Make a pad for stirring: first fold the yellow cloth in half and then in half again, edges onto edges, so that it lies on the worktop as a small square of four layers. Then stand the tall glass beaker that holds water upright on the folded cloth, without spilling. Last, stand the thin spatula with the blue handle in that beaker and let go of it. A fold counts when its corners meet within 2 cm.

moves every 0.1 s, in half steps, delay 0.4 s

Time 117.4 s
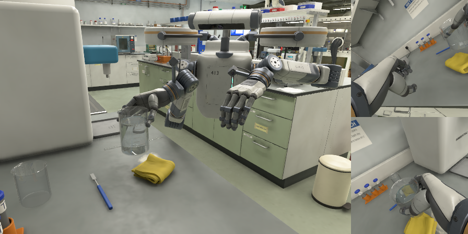C518 R474557413474556421405500531075t515504625i521595626m503594625r487591621l472591608e500582487 L538554399473592470561540568036t515479624i521428625m504427625r488427622l472425610e630530454

R503516501
hold
hold
hold
hold
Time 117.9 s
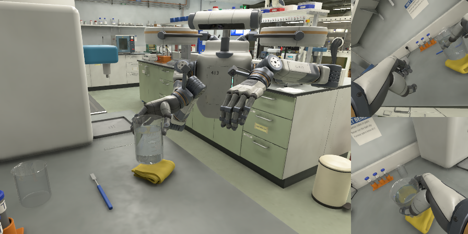C518 R482564410482556419402500521075t515504625i521595625m503594625r487592621l472591608e501585490 L538554399473591470561540568036t515479624i521428625m504427625r488427622l472425610e630530454

R499496503
hold
hold
hold
R501506502
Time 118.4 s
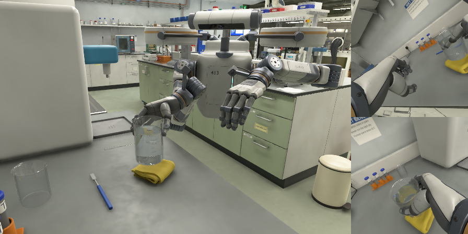C518 R482564410482556419402500521075t515504625i521595625m503594625r487591621l472591608e501585490 L538554399473591470561540568036t515479624i521428625m504427625r488427622l472425610e630530454

R501516502
R503522501t502533496
R503522501
R501520502
R501516502
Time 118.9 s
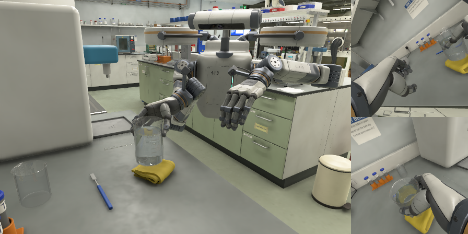C518 R482564410482556419402500521075t515504625i521595625m503594625r487591621l472591608e501585491 L538554399473591470561540568036t515479624i521428625m504427625r488427622l472425610e630530454

R501508502
hold
hold
hold
R500500500
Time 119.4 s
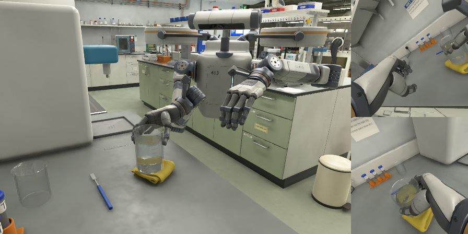C518 R483571410482556419402500521075t515504625i521595626m503594625r487592621l472591608e502588494 L538554399473591470561540568036t515479624i521428625m504427625r488427622l472425610e630530454

R500506500
R498508501
R499508503
R501510502
R500510500
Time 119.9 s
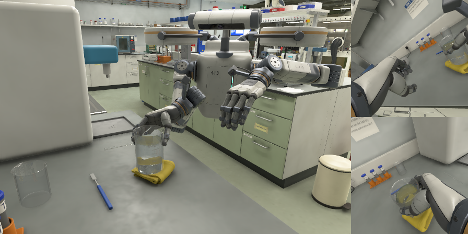C518 R483572410482556419402500521075t515504625i521595626m503594625r487592621l472591608e502589494 L538554399473591470561540568036t515479624i521428625m504427625r488427622l472425610e630530454

R500496500500500500500
hold
hold
hold
Rt500533496m501489500
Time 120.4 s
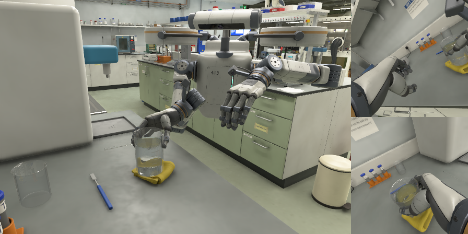C518 R482573410482555419402500521075t516504625i521595626m504594625r487591621l472591608e502590496 L538554399473591470561540568036t515479624i521428625m504427625r488427622l472425610e630530454

hold
hold
R500500500
R500502500
R500504500
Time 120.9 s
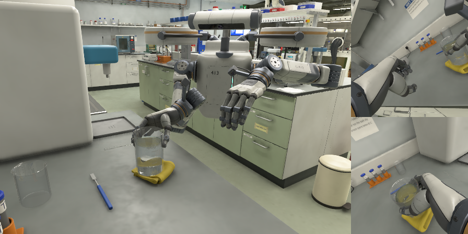C518 R482573410482556419402500521075t516504625i521595626m504594625r487591621l472591608e502589495 L538554399473591470561540568036t515479624i521428625m504427625r488427622l472425610e630530454

hold
R500504500
R500504500
R500506500
R500498500
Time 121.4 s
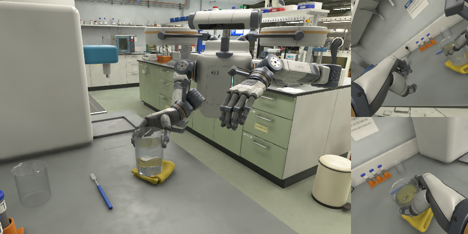C518 R482573410482555419402500521075t515504625i521595626m504594626r487591621l472591608e502589495 L538554399473591470561540568036t515479624i521428625m504427625r488427622l472425610e630530454

hold
hold
hold
hold
hold
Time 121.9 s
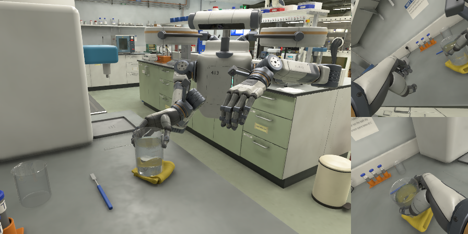C518 R482573410482556419402500521075t516504625i521595626m504594626r487591621l472591608e502590496 L538554399473591470561540568036t515479624i521428625m504427625r488427622l472425610e630530454

R500498500
hold
hold
hold
R500500500t499522499i500487501m500493500r500496500l500499501
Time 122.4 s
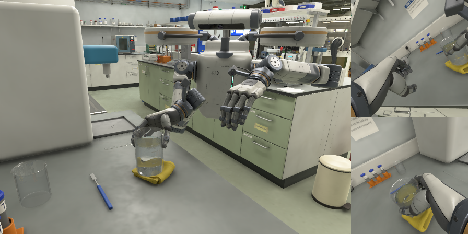C518 R482573410482556419402500521075t516504625i521595626m504594626r487591621l472591608e502590495 L538554399473591470561540568036t515479624i521428625m504427625r488427622l472425610e630530454

Rt500505500i500497500m500498500r500499500l500500501
Rt500498500i500502500m500502500r500502500l500501500
Rt500497500i500504500m500504500r500504500l500504499
Rt500493500i500506500m500507500r500509500l500508497
Rt500485498i500506500m500511500r500510500l500514493
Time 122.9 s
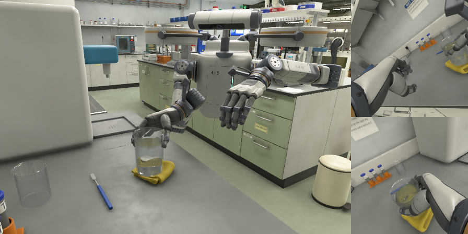C518 R482573410482556419402500521076t515504625i521595626m504594626r487592621l472591608e502589495 L538554399473591470561540568036t515479624i521428625m504427625r488427622l472425610e630530454

Rt500487498i500506499l500509495
Rt500493499m500505500r500505500l500506496
Rr500504500l500502499
hold
hold
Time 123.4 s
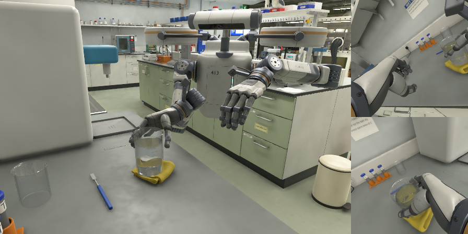C518 R482573410482555419402500521096t515491624i521604625m504604626r487602621l472601604e502590495 L538554399473591470561540568036t515479624i521428625m504427625r488427622l472425610e630530454

hold
hold
hold
R500502500
hold
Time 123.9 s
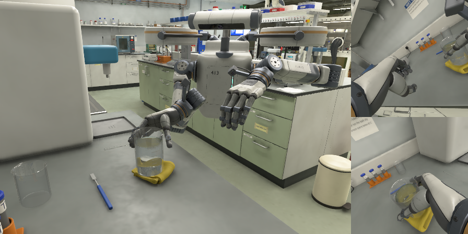C518 R482573410482555419402500521096t515488623i521606624m504607626r487607621l472605602e502590495 L538554399473591470561540568036t515479624i521428625m504427625r488427622l472425610e630530454

hold
R502490512
R506480527
R510470538
R510462547
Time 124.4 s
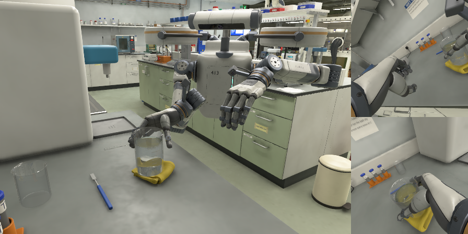C518 R482573410482555419402500521096t515488623i521606624m504607626r487607621l472605602e502590496 L538554399473591470561540568036t515479624i521428625m504427625r488427622l472425610e630530454

R510460551
R511458553
R512460550e495492491
R510462547e496490489
R506470536e511494491
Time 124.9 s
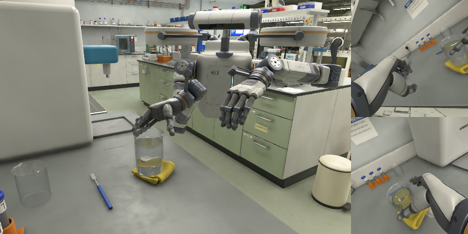C518 R484566420482555419402500521096t515488623i521606624m504607626r487607621l472605602e502590496 L538554399473591470561540568036t515479624i521428625m504427625r488427622l472425610e630530454

R505480522e525498495
R502492512502500499500e517500497
hold
hold
hold
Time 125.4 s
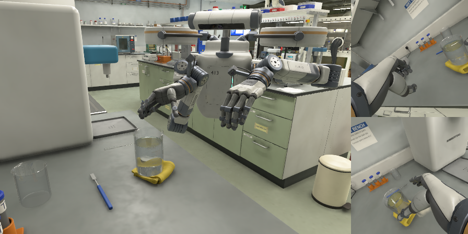C518 R487556432482555419402500521096t515488623i521606624m504607626r487607621l472605602e503589495 L538554399473591470561540568036t515479624i521428625m504427625r488427622l472425610e630530454

hold
Ri499500500m500493500r500498501
Ri497500500m500469495r500478501l500492504
Ri495500500m501446475r501447486l503463506
Ri495500500m502448458r502440461l507438487
Rm502469456r503458447l506445461
Rr502484459l504472455
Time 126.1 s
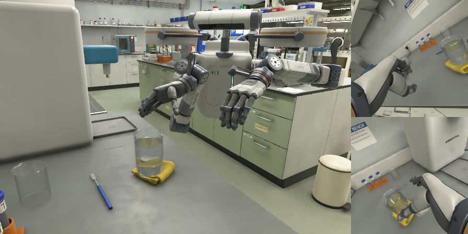C518 R487556433483556419402500521096t515488623i521606624m504606626r487607621l472605602e505589494 L538554399473591470561540568036t515479624i521428625m504427625r488427622l472425610e630530454

Rl500495472
Rm500499496r500500495l500500491
Rr500500498l501500498
R492500498503496501500t500515501i500489501m500500499l501500496
R472498495508490502500t500516501i500488501
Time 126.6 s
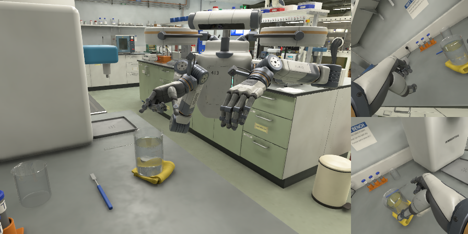C518 R487556433483556419402500521071t515488623i516604624m506544578r490540572l479538572e505589494 L538554399473591470561540568036t515479624i521428625m504427625r488427622l472425610e630530454

R446498489516482505500t500514498i500488499e457490497
R423500481524476505500t500509493i500490490e432482497
R410504474528470505500t500511486i500488483e424476499
R410512466529468507500t501510485i501489484e434474500
R416522455529468507500t501511489i501490491e444474499
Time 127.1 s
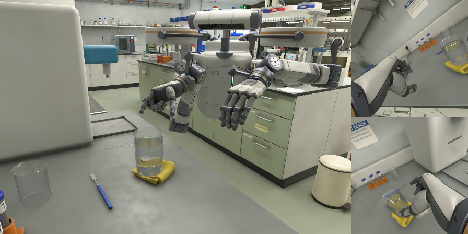C518 R485556432485558420402499518055t515499625i515594626m506543574r490540566l479539561e503589494 L538554399473591470561540568036t515479624i521428625m504427625r488427622l472425610e630530454

R423532444529466507500t501512494i501490497
R434542436531466506500t500504498i500497499m500500499r500501499l500500499
R448550431529468507500t500502499i500497500m500500499r500501500l500501500
R457554428529468507500t500500499i500497500m499500500l500501500
R464556426529468507500t500501500m500500501l500500501
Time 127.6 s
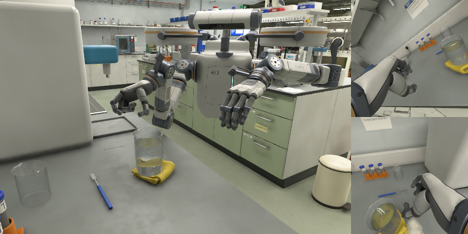C518 R463559424501577436401493489029t516516609i516577608m506544575r490540566l479539560e486583494 L538554399473591470561540568036t515479624i521428625m504427625r488427622l472425610e630530454

R468558431527470508500t500503500i500498500
R473564439523474508500t501504499i501495498m500500499r500500499l500500499
R480564456516482505500t501501500i500500501m500500499r500499500l500500499
R491558475t500502499i500497499r500500499
R499544489501498502500t500500501i500502501m500500501r500500501
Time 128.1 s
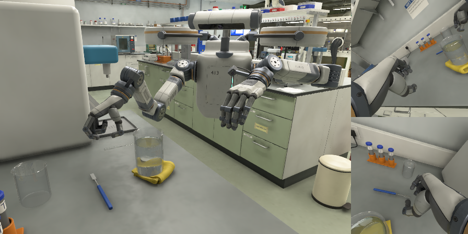C518 R449572407514592463410496457019t516522606i517569607m506544574r490541566l479540560e478571488 L538554399473591470561540568036t515479624i521428625m504427625r488427622l472425610e630530454

R501524497
hold
hold
hold
R503514498t500501500i500499500
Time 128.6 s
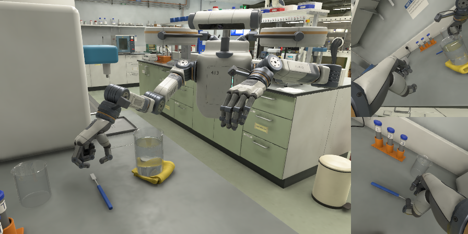C518 R444588397515596477417500445014t517526606i517567607m506543574r490540565l478539559e478563484 L538554399473591470561540568036t515479624i521428625m504427625r488427622l472425610e630530454

R505530497t500504499i500496499m500500498r500500498l501500499
R505536497t500502499i500498499m500500499r500500499l501500500
R503532498t500504499i500496499m500500498r500500498l501500499
R502530499t500499501i500501501m500500501r500500501l500500501
R500524500t500499501
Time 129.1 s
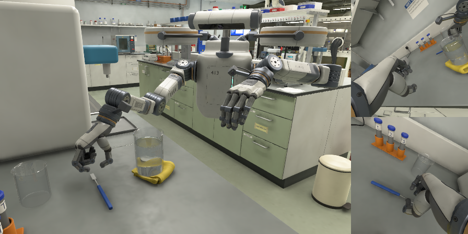C518 R444591397515596477417499445015t517526607i518568608m506543574r490540566l478539559e478564484 L538554399473591470561540568036t515479624i521428625m504427625r488427622l472425610e630530454

R500514500
hold
hold
hold
R498500501502502499500
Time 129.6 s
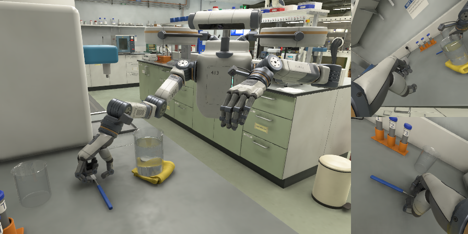C518 R445598397515596477417499445012t517528607i518566608m506543574r490540566l479539559e480567485 L538554399473591470561540568036t515479624i521428625m504427625r488427622l472425610e630530454

R498504501
R499508498
R499510498
R500510500
R501510502
R500500500
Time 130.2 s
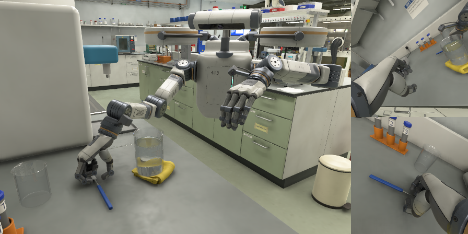C518 R445599397515596477416500445013t517527607i518567608m506543574r490540566l479539559e480567485 L538554399473591470561540568036t515479624i521428625m504427625r488427622l472425610e630530454

hold
hold
hold
hold
hold
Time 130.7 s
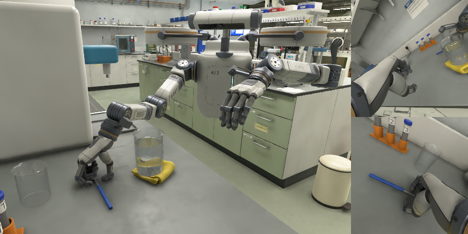C518 R445601397515596477416500445013t517528607i518567608m506543574r490540566l479539560e480568485 L538554399473591470561540568036t515479624i521428625m504427625r488427622l472425610e630530454

Rt500501500i500499500
Rt500505500i500495500
R500502500
Ri500495500
R500504500i501495500
Rt500501500i501495500
Rt500497500i501495500
Ri500495500
Ri500495500
Ri500495500
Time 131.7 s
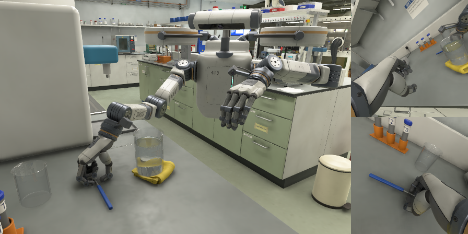C518 R445601397515596477416500445006t517532607i518562608m506543574r490540566l479539560e480567485 L538554399473591470561540568036t515479624i521428625m504427625r488427622l472425610e630530454

Rt500502500i500499499
Rt501506499i501497498m500500498r500500498l500500498
Rt501509497i501494496m500500497r500500497
R500504500t500508497m500500497l501500497
Rt500506498i501494498m500500497r500500497
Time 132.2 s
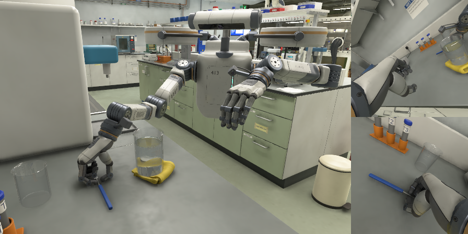C518 R445601397515596477416500445004t517530606i519554608m506543574r490540566l479539560e480567485 L538554399473591470561540568036t515479624i521428625m504427625r488427622l472425610e630530454

Rt500504499i501495498m500500497r500500497l501501498
Rt500503499i501496498m500500497l501500498
Rt500504498i501495497m500500497r500500497l500500498
R495500503t501505498m500500497l500500498
R487496510t501507497i501493496m500500497r500500497l500500498
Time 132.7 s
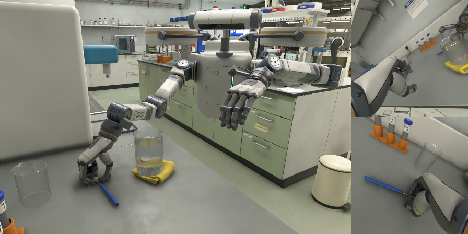C518 R445601397515596477416500445000t518536605i519551606m506543571r490540563l479539557e480568485 L538554399473591470561540568036t515479624i521428625m504427625r488427622l472425610e630530454

R480494513502496503500t501505498i501494497m500500497r500501497l500501498
R479496512506490506500t500503499i500496498l500501498
R476498514511482508500t500502500i500498499m500501499
R470498517515478510500r499502500l500501500
R465498519515474515500m500501501
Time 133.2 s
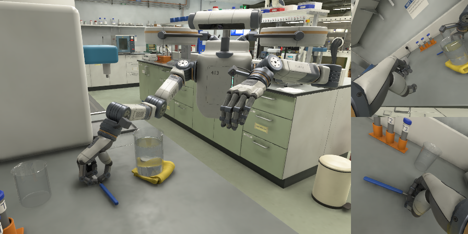C518 R444601398515596477416500445000t518536605i520550607m506543566r490540559l479540554e479568486 L538554399473591470561540568036t515479624i521428625m504427625r488427622l472425610e630530454

R465500519516472516500t500502499
R467500519514472517500
R469500518512470518500
R470500519512470518500
R471500518512472518500
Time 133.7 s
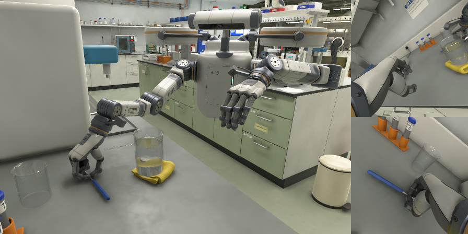C518 R437600402510599488425500434000t518536606i520550607m506544564r490542557l478541552e475564486 L538554399473591470561540568036t515479624i521428625m504427625r488427622l472425610e630530454

R470500517512472518500
R472500516511470519500
R474500515508470518500
R477500515506468519500
R478500514504468519500
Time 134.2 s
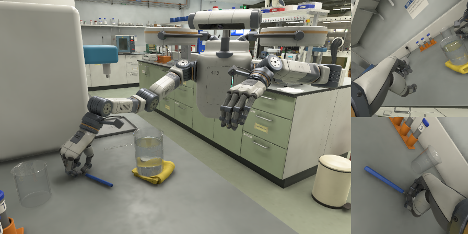C518 R427600408493600503449499414000t518536606i520550607m506545565r490543557l478541552e471561488 L538554399473591470561540568036t515479624i521428625m504427625r488427622l472425610e630530454

R477500515504468519500
R479500512504472516500
R483502510502478512500
R486500508501482511500
R492500507502488508500
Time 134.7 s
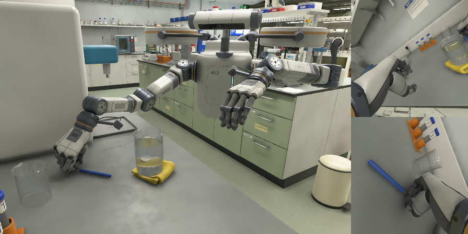C518 R419600412473596506476499403000t518536606i520550607m506545565r490543557l478541552e467562492 L538554399473591470561540568036t515479624i521428625m504427625r488427622l472425610e630530454

R495500503502494503500
hold
hold
R500500500
Rt500502499i500499499
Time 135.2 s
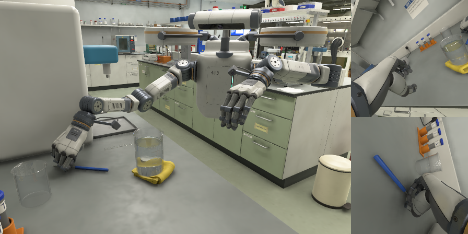C518 R414599415461592502496500400000t518535606i520550607m506545565r490543557l478541552e464564496 L538554399473591470561540568036t515479624i521428625m504427625r488427622l472425610e630530454

Rt500499500i500501500
Rt500497500i500502500
Rt500495500i499504500
Rt499488500i498515501m500500502r500500502l500500502
Rt499493500i498515501m500499505
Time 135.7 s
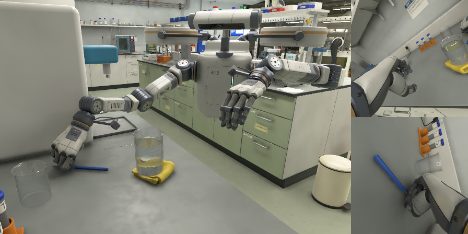C518 R414600415461592502497500400000t518535606i519550607m506545565r490543557l478541552e464563495 L538554399473591470561540568036t515479624i521428625m504427625r488427622l472425610e630530454

Rt500497500m500500504r500497504l501497504
Rt500502500m500500506r500499503l500499503
Ri500501500m500500505l500500503
Rr500500502l500500503
Rr500500502l500500502
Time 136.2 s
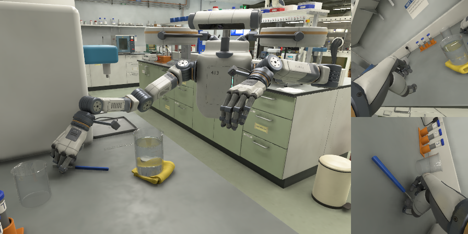C518 R414600415461592502497500400014t517525606i518565608m506544568r490542559l478541554e464563495 L538554399473591470561540568036t515479624i521428625m504427625r488427622l472425610e630530454

Rm500500501r500500502
Rr500500502l501500501
R513494499
R532484500499500503500
R554482502500502504500r500499501l500499501
R568486503500502504500
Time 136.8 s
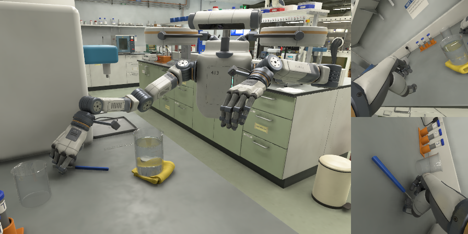C518 R414600415461592502497500400013t518527606i517567608m506544574r490541564l478540558e464563495 L538554399473591470561540568036t515479624i521428625m504427625r488427622l472425610e630530454

R578494500500502504500
R576500501501502506500
R564504501500502504500
R551508501499502503500
R532508500
